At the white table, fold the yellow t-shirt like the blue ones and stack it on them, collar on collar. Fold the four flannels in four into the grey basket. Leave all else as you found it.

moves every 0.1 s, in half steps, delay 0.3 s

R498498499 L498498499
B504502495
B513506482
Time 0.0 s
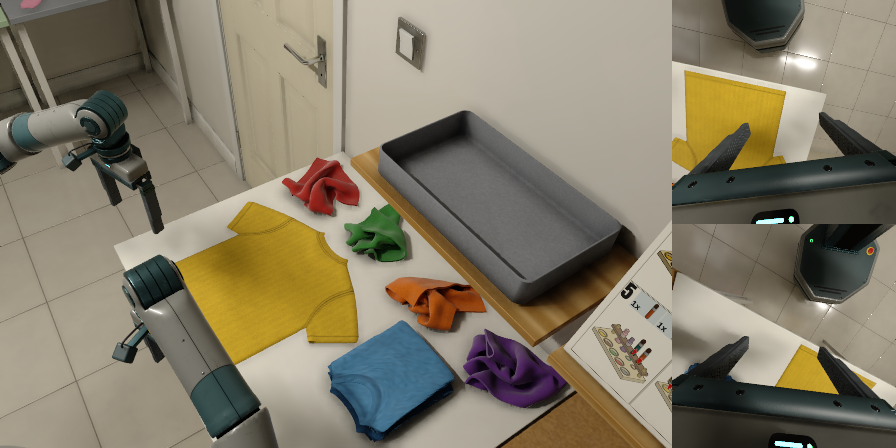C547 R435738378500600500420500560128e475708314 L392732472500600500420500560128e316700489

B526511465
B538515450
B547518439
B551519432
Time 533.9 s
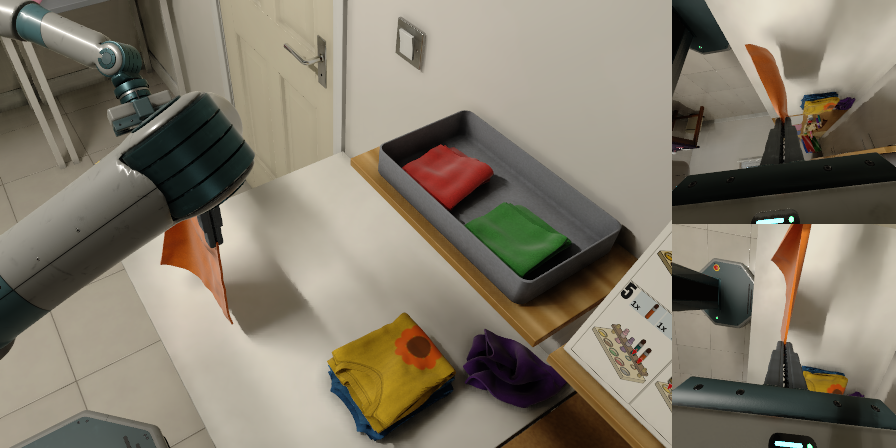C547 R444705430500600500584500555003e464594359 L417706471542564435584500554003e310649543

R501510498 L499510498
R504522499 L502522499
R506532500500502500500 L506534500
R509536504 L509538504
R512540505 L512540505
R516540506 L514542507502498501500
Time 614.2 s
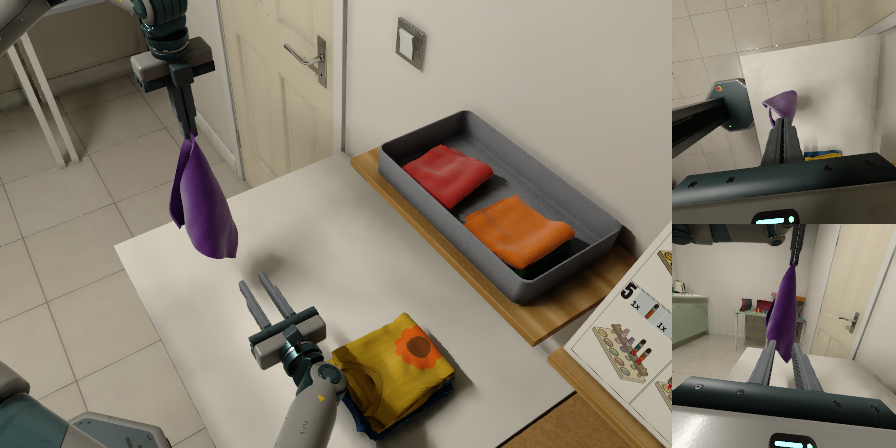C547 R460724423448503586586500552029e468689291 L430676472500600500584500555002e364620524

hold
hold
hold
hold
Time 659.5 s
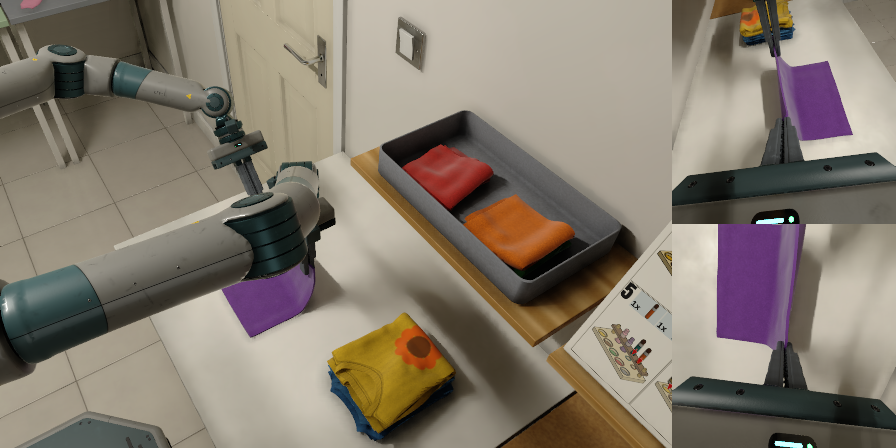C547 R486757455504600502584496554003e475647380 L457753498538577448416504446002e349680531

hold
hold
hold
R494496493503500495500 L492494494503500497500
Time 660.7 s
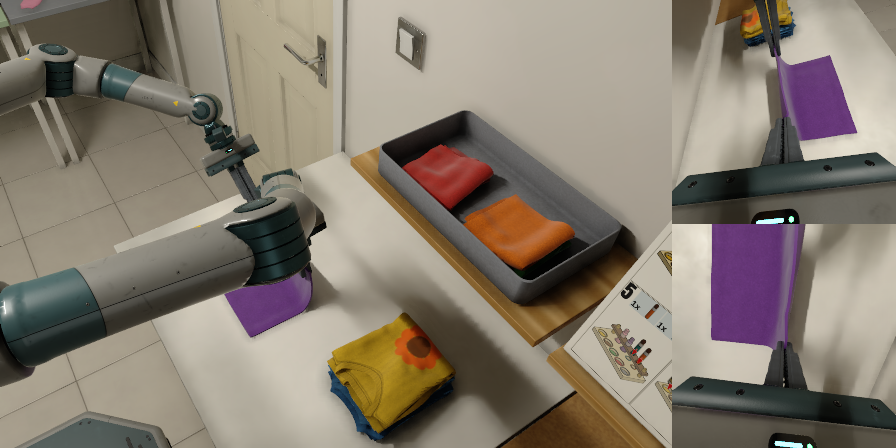C547 R481756452515598509582482554003e477643375 L452753495547575454418519446002e340679534

R462504473515500477500e509516479 L457506472515500477500
R459508472516500475500e510536477 L457514472515502477500
R459516472516500475500e512552476 L457520470515502477500
R461520471516500475500e505552488 L456524468515500477500
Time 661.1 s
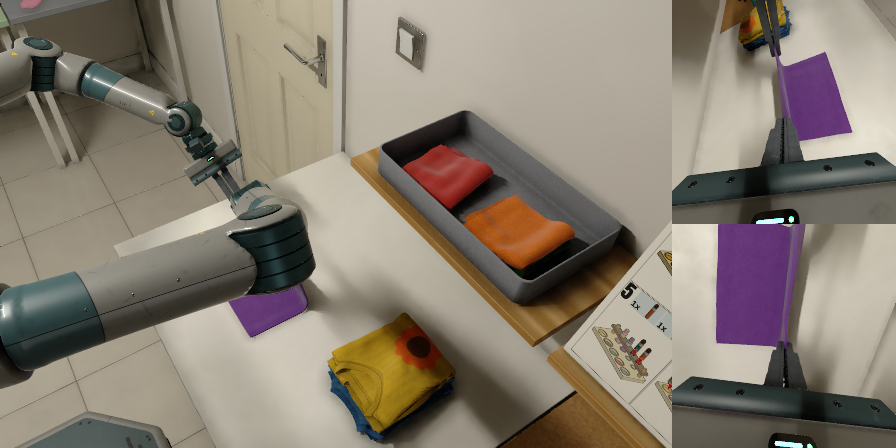C547 R475757449527595517579468552003e478644371 L446754491556573460421533448002e330678537

R461522471516500475500 L456526468515500477500
R462524473517500477500 L459528470515500477500
R460524474515500477500 L460528474515500477500
R465526476513500480500 L462532475513500480500
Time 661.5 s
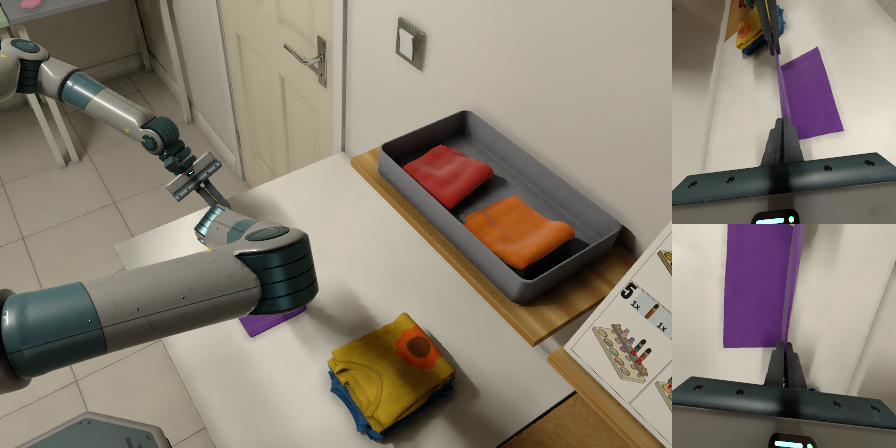C547 R469760445538589524574455549003e480652368 L440757487564569465425545452002e321681537

R467530476513500480500 L464534474513500480500
R469532477514500482500 L467534478512500482500
R471530477512502482500e485562514 L470532479512500482500
R471528479510502485500e484556517 L472530481510500485500
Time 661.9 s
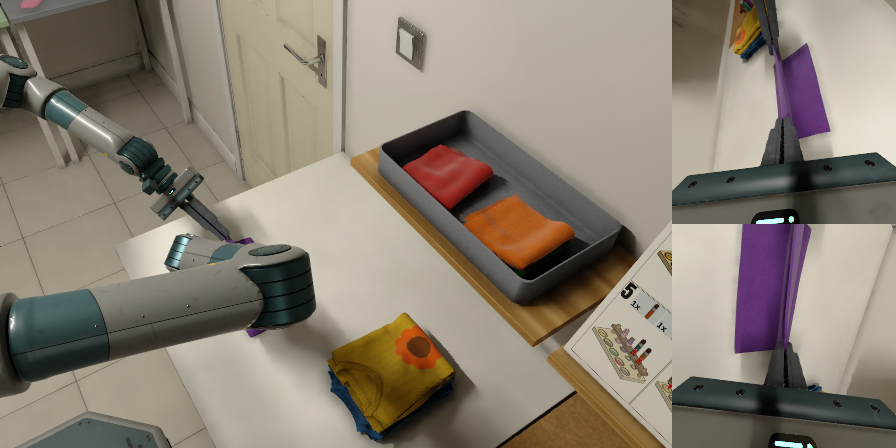C547 R463765441549581532568441544003e479661369 L433764482572562470432558456002e312691534

R474526482508500485500 L472530481509500487500e451562464
R474526482507500488500 L474530482508500490500e454562461
R479524483506500490500 L477528483506498490500e456560458
R479522485504500493500e484516531 L480524487506498492500e463550462
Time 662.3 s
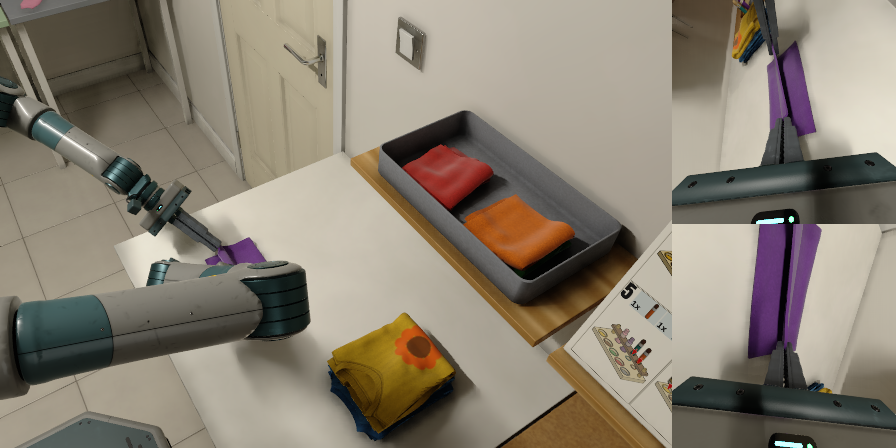C547 R458770438556574536562433541003e476671371 L428769479577558473437566460002e303700529

R484520486505500495500e481492551 L482520488504498493500e469540469
R489512490503500495500e484482548 L488512493e480526480
Re489486530 Le491512490
hold
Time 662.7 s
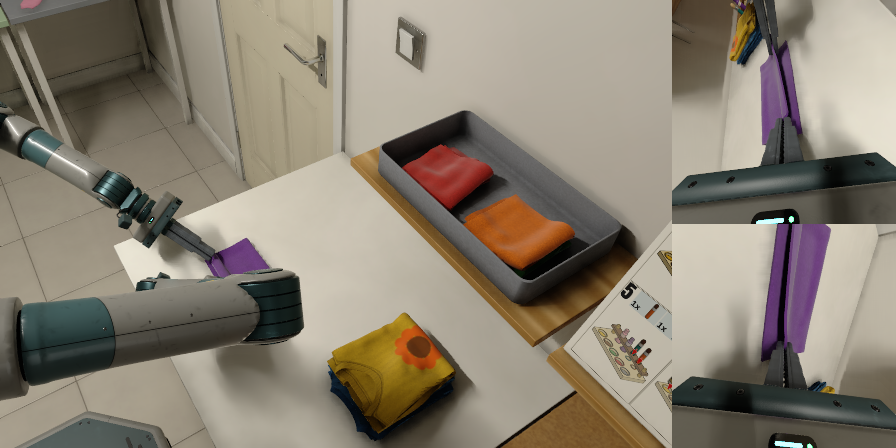C547 R455773436559571538559430539003e474675375 L425773477580555475440570461002e296709523

L499498496502500499500
hold
hold
hold
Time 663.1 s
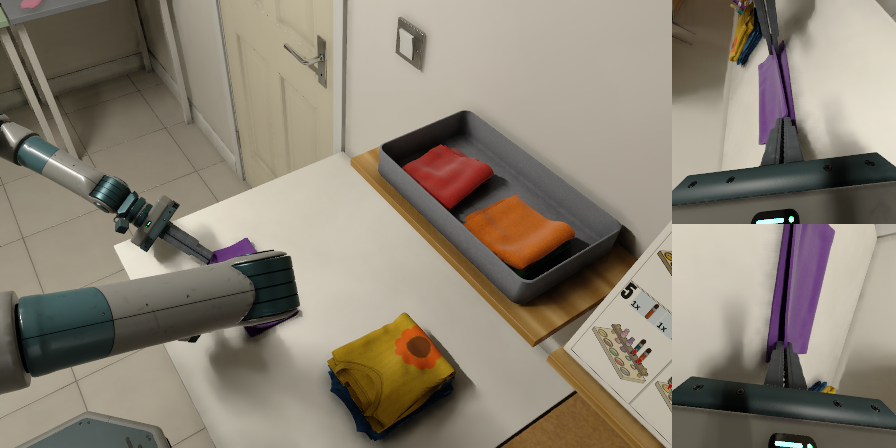C547 R454774435560570538559429539003e472673379 L424774477580554475440570461002e295711521

R498498499 L498500499
R493498498 Le497508495
R491498496 L496502499
R491498496501500502514 L496500499502500499514e493512489
R491494496499500504511 L493496496501500502511e494506493
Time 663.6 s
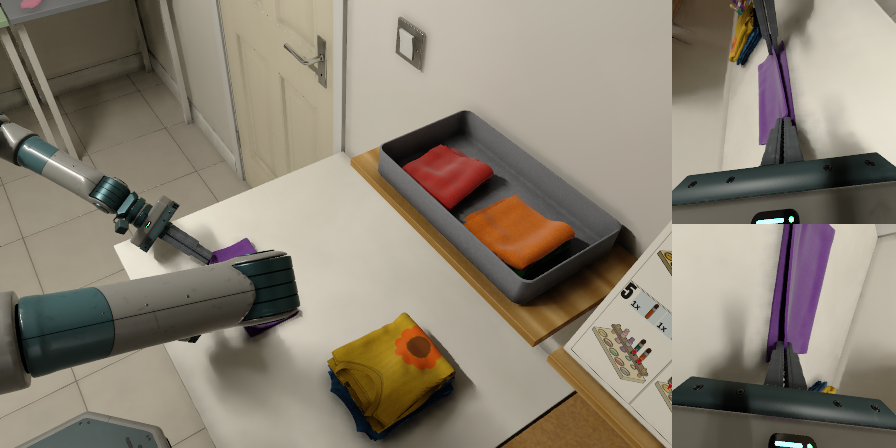C547 R454774435560570538559429539003e472674379 L424774477580554475440570462002e294711521

R493492496498500507500 L492492494497500505500e498500499
R495490495
R495494495497500505500 L497494495497500505500
R487494491494500510500 L489492490494500510500
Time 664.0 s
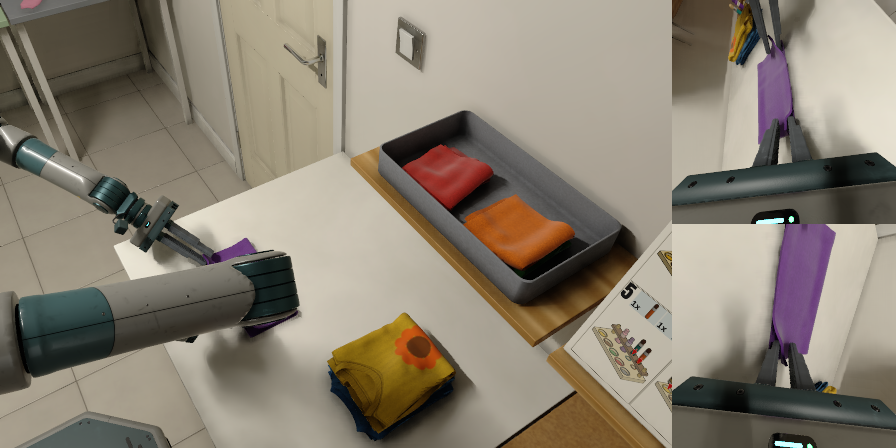C547 R453774435558572538560430539014e473673379 L423774477580555475440570462013e293712520

R479490485488500518504e513484478 L481488484490500517504
R471482479484500525500e522480459 L471480479484500525500
R469474477481500530504e525480448 L467476478481500530500
R474472480484498525500e525474454 L469470484485498529500
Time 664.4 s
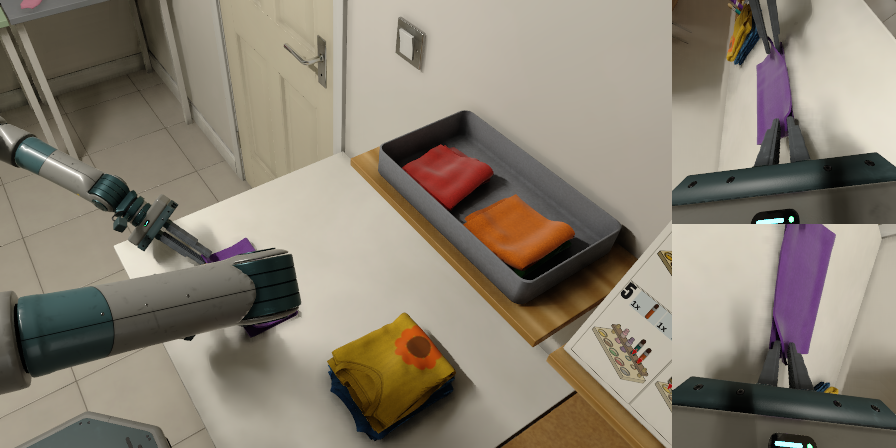C547 R451773434554576535564435541016e474671378 L422773476577558473436565459017e293710521

R477470485489494520500 L469466494494496524500
R480470489490492515500 L468462503500494523500
R481464491491492513506 L465456509504492522504
R481460493490490515500 L462452512505490526500
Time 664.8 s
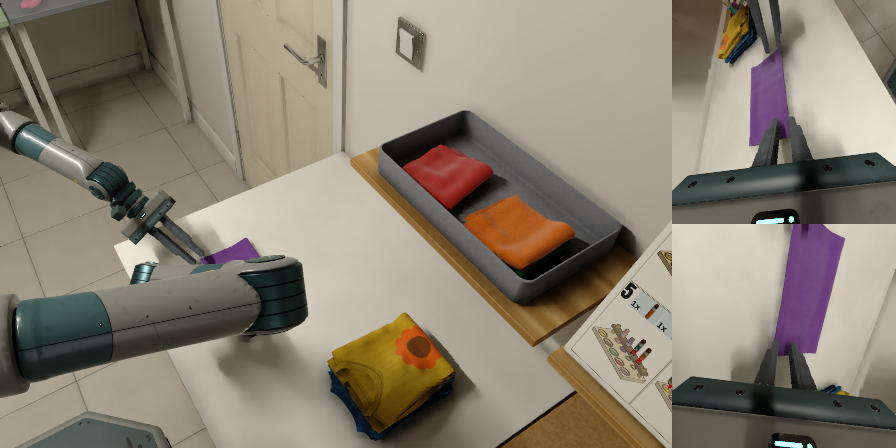C547 R447769431542586528572449547020e477667371 L417769474567567469428551453017e295703526

R483456492490488515500 L460446515508490529500
R486452495488486516500 L457442518508492531500
R489450497488482516505e506426492 L456438520508492531504
R490450501487480514500 L453436525510492530500
